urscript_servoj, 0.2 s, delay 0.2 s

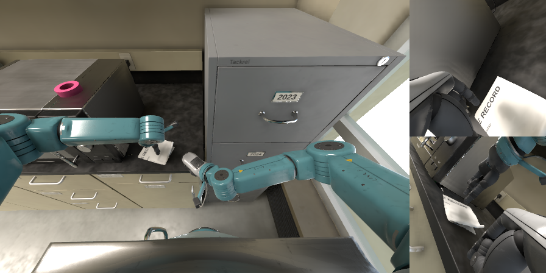R joints 61 22 -107 114 -14 -59 86, 382 67 931, 32 27 -91, 69 58 42, 0, tips 21 44 81, 17 48 124, 6 43 75. L joints 79 38 -99 113 45 -105 134, 444 222 971, 1 1 -100, -55 -83 -1, 40, tips 15 -9 124, 15 -85 125, 6 -44 75. Torso joints 399. Camera 116 -1 1450, 63 -1 -78, -2 -100 0
servoj([1.0693, 0.3800, -1.8594, 1.9850, -0.2409, -1.0300, 1.5047]) # right
rq_move(255) # right
set_thumb([0.021, 0.044, 0.081]) # right
set_index([0.017, 0.048, 0.124]) # right
set_middle([0.006, 0.043, 0.075]) # right
servoj([1.3809, 0.6554, -1.7289, 1.9714, 0.7892, -1.8311, 2.3383]) # left
rq_move(148) # left
set_thumb([0.015, -0.009, 0.124]) # left
set_index([0.015, -0.085, 0.125]) # left
set_middle([0.006, -0.044, 0.075]) # left
set_torso([0.399])

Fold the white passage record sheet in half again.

servoj([1.0692, 0.3803, -1.8586, 1.9848, -0.2402, -1.0295, 1.5062]) # right
set_thumb([0.021, 0.045, 0.081]) # right
set_index([0.017, 0.047, 0.125]) # right
set_middle([0.006, 0.044, 0.075]) # right
servoj([1.3671, 0.6204, -1.7035, 1.9101, 0.8642, -1.8968, 2.4627]) # left
rq_move(143) # left
set_thumb([0.015, -0.007, 0.124]) # left
set_index([0.015, -0.086, 0.125]) # left
set_middle([0.006, -0.044, 0.074]) # left
